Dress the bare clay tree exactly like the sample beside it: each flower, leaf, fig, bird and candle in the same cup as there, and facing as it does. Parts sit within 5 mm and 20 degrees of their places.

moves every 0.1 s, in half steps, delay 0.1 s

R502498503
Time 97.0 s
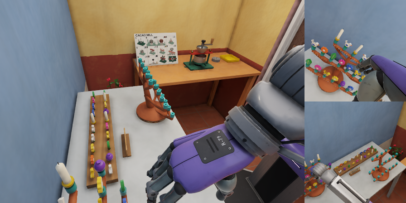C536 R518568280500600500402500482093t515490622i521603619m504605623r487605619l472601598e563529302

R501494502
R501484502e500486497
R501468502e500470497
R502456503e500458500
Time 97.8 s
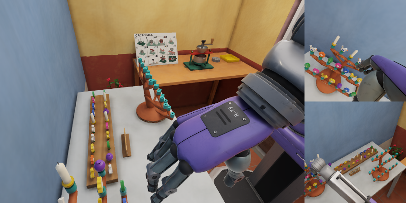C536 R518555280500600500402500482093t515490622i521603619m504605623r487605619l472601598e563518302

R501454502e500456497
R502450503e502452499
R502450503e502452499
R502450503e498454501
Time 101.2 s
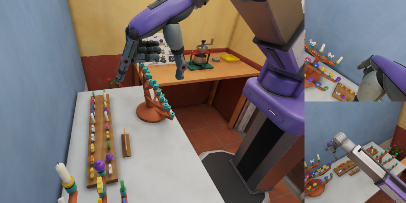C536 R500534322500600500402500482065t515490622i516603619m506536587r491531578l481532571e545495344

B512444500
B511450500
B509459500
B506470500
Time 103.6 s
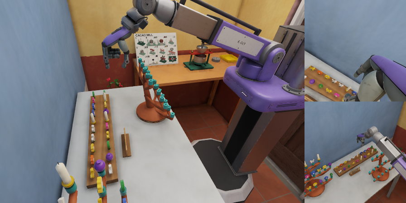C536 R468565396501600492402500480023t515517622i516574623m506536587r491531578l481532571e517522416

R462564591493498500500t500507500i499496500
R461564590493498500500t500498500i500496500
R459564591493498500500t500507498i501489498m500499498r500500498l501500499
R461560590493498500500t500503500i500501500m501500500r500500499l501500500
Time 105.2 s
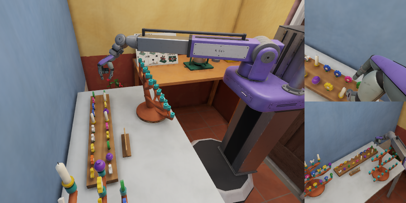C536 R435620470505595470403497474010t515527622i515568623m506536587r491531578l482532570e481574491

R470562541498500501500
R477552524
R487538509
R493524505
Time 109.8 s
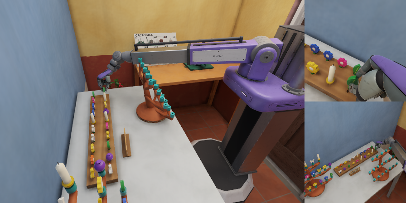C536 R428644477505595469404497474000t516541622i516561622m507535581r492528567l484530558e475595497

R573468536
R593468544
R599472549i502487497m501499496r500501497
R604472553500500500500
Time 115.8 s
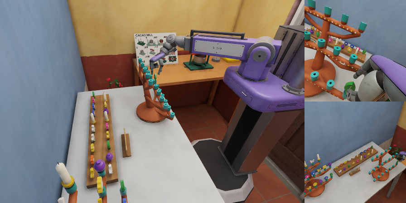C536 R511619494502595469403494475013t515526622i515573623m507534580r492530572l483531564e556573507

R475442493505492504500m500501503r500501503l500501502
R460448489511486505500m500501503r500501502l500501502
R434456483512482506500i500499500m499500504l500501502
R415466477513480508500r500500502l500500502
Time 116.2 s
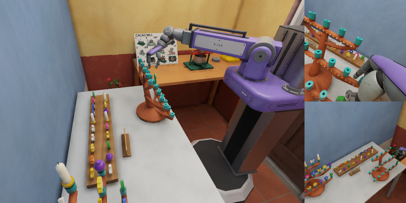C536 R504608493502597474406493468015t515524622i515572623m507536584r491531576l482532567e551563506

R405476467515478511500l500500503
R408484460518476512500
R415490457520476515500
R425494458520476518500
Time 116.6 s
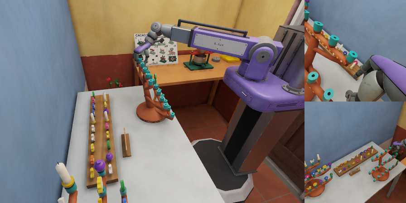C536 R485603487499599486413492452014t515524622i515571623m506536586r491531578l482532570e533558501

R433496455518476519500
R440500454518476519500
R448502451517476520500
R456504445517476520500
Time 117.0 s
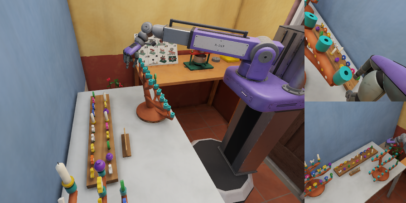C536 R471603478488599499424490436014t515524622i515571623m506536586r491531578l482532570e520557493

R471506435513474518500
R482510424510472517500
R492514417504470512500
R495516417498472504500
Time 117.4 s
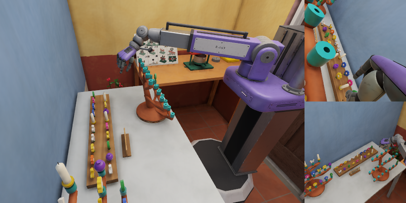C536 R464605462475597504441488420014t515524622i515571623m506536586r491531578l482532570e514560479

R494512433490478490500
R492506451484482477500
R492504464481488470500
R492506471481492470500
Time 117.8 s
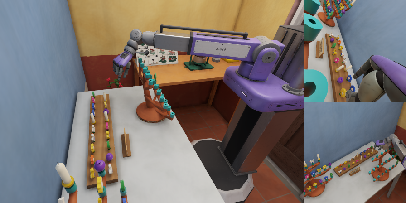C536 R462607451485599494451487414014t515524622i515571623m506536586r491531578l482532570e507561475

R495510479485496476500
R498512487491498484500
R501508492
hold
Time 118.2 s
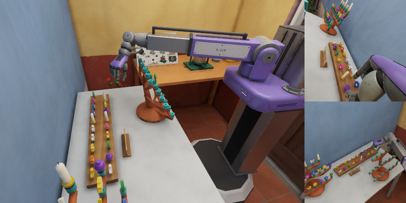C536 R462610446500599485451487414014t515524622i515571623m506536586r491531578l482532570e497564476

R503500500
hold
R501498502
hold
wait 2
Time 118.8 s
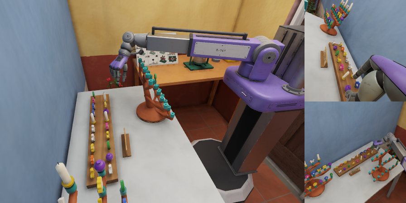C536 R462610446500599485451487414014t515524622i515571623m506536586r491531578l482532570e497564475

R502496503
hold
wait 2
B501496500
B503485500
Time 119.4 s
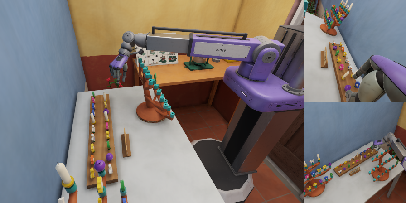C536 R462610446500599485451487414014t515524622i515571623m506536586r491531578l482532570e497564476

B507470500
R499500506497500500500 B510456500
B511448500
B512446500
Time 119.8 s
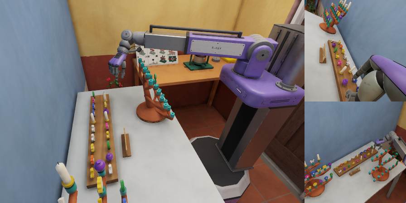C536 R456610459500599484451486414014t515524622i515571623m506536586r491531578l482532570e490564492

B511451500
B509460500
B505474500
hold
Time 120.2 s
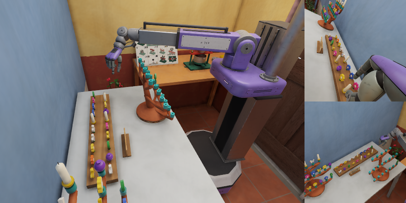C536 R449610476500599484451486414014t515524622i515571623m506536586r491531578l482532570e484564506

hold
hold
hold
hold
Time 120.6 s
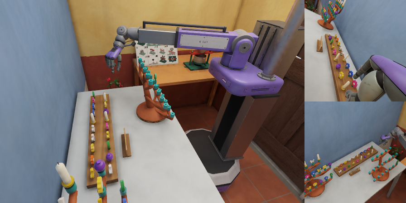C536 R449610478500599484451486414014t515524622i515571623m506536586r491531578l482532570e484564508

hold
hold
R499502496505502511500
R499506491512502523500
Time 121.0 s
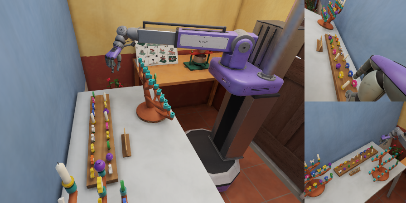C536 R448610478500599484451486414014t515524622i515571623m506536586r491531578l482532570e484564508

R500508490517502530500
R500506493518502532500
R496512491515498531500
R492520486511494526500
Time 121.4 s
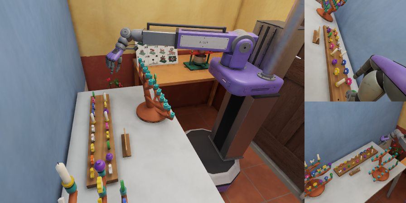C536 R447612477482598494452486413014t515524622i515571623m506536586r491531578l482532570e491565502

R480536472506486518500
R470550462503478510500
R459560456499474506500
R459564456498476501500
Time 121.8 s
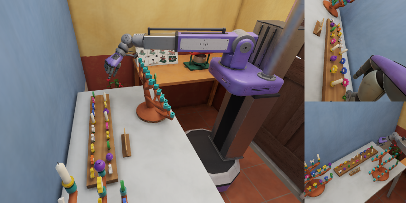C536 R442619472469595497463485408014t515524622i515571623m506536586r491531578l482532570e490572498

R463550465495482489500
R471534474491486474500
R477524482491490467500
R482522486491494467500
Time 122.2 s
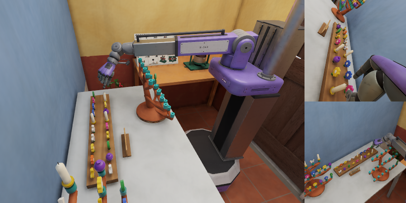C536 R435630464477597490475484405014t515524622i515571623m506536586r491531578l482532570e475582495

R489520491494496475500
R492516496497498485500
R497508500498498494500
hold
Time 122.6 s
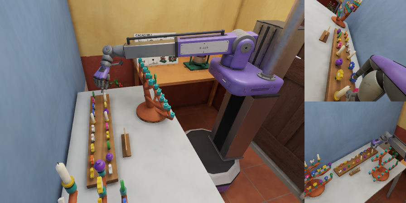C536 R432635462495599485475484404014t515524622i515571623m506536586r491531578l482532570e463586495

R503498500
hold
hold
R501510502
R504520502
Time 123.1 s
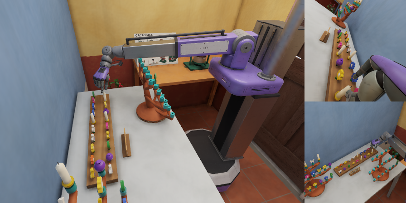C536 R432635461496599485476484404014t515524622i515571623m506536586r491531578l482532570e462586495

R504516502
R503504500
hold
hold
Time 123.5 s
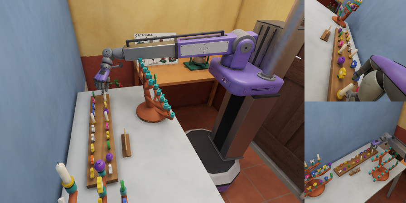C536 R432638461496599485476484404014t515524622i515571623m506536586r491531578l482532570e462589495

R501518502t500504500i501493499
R501538502t500505500i501492499
R501544502t500505500
R500536500t500505500i500499500
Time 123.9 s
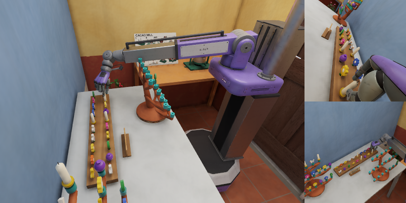C536 R432644462496599485476484404007t515528622i516564622m506536586r491531578l482532570e462593495

R500528500t500504500
R500520500t500505500
R503508500t500505500i500499500
R503502500t500505500
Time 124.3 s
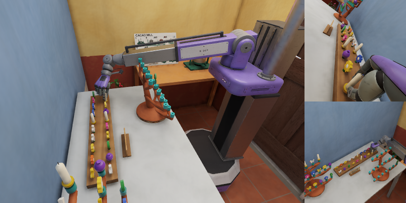C536 R432649461496599485476484404002t515533622i516564623m506536586r491531578l482532570e461598495

Rt499500500
Rt500504498i500498500r500500499
Rt501510496i501493499m501499497r500499496l501500498
Rt502516494i502487497m501498496l501499496
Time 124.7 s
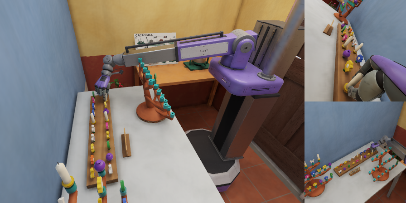C536 R432649461496599485476484404000t515534622i516563622m506536586r491531578l482532570e462599495

Rm501498496r500499496l502499496
Rt502518494i502487497m500498496r500499496l502499496
Rm500498496r500499496l501500496
Rt502517494m500499496r500499496l501499496
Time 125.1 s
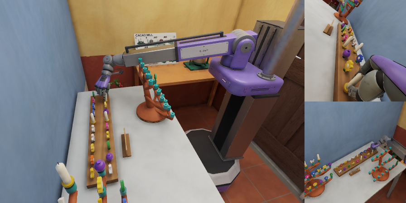C536 R432649462496599485476485404000t515535622i517560622m507533580r492530573l483531564e461599495

Ri501489497m500499496r500499496l501499496
Rt503518493m500499496r500499496l501500496
Rm500499496r500499496
R502494499m500499496r500499496
R501486502m500500497r500500496l500500498
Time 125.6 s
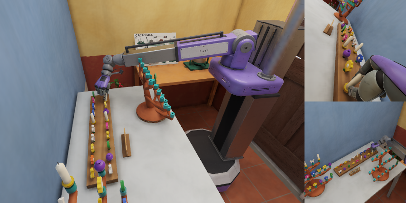C536 R432649462496599485476485404000t515535622i516560622m507532575r492529568l484531559e461599495

R501476502
R500468500m500501498r500500497
R503456500499502506500
R509442506502504513500
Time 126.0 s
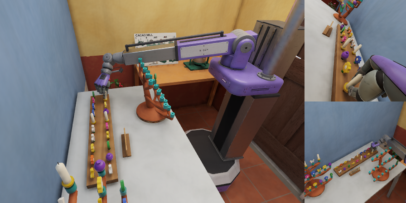C536 R432646462496599485476485404000t515535622i516560622m507532572r492528565l484531556e461595495

R517428510505504524500t504518493m500500498r500501498
R521418509509506533500
R526412496511506532500
R529408475507504524500
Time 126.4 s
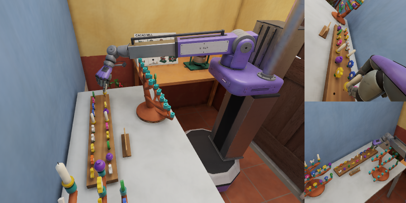C536 R434632463481597489475484404000t515535622i516560622m507532570r492529564l483531556e472583495

R532410455504502512500
R544412444502502503500
R557420439502500499500
R567428442502500496500
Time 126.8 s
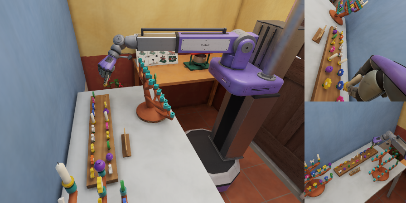C536 R441611454470595494474486404000t516536622i516560622m507532570r492529564l483531556e487564483

R575438446
R582446449499500496500
R589450449501500494500
R589448446501500494500
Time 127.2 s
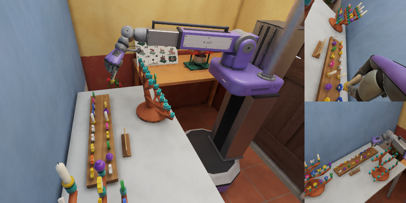C536 R455600443472596495474487404000t516536622i516560622m507532570r492529564l483531556e498556475

R590446448501498494500
R595442447500498493500
R595442447500500493500
R592444444499500491500
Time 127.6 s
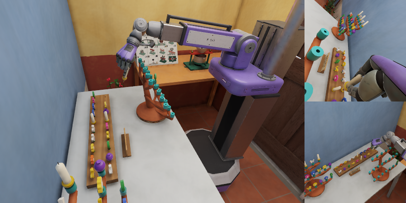C536 R474589432476597496474490404000t516536622i516560622m507532570r492529564l483531556e514546466

R586448445499500488500
R578450451496498484500
R567454459495498479500
R554460469494498477500
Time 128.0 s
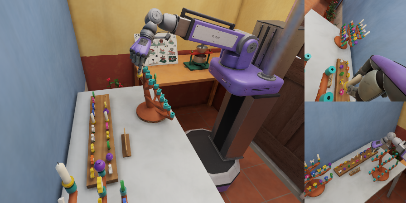C536 R494577419485599495473491404000t516536622i516560622m507532570r492529564l483531556e529535455

R539474479493498480500
R527490486495498486500
R516500491499498491500
hold
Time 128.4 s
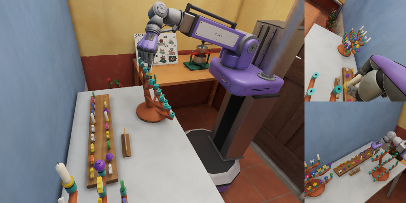C536 R501573415496600492472491404000t516536622i516560622m507532570r492529564l483531556e531533454

R501500502
hold
hold
hold
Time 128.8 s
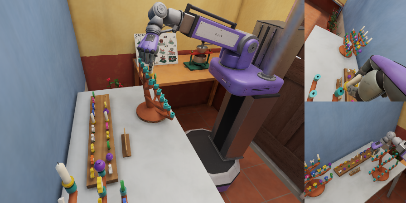C536 R502574414498600492473491404000t516536622i516560622m507532570r492529564l483531556e530533453

hold
hold
R502500503
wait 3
R502500503
R505502507
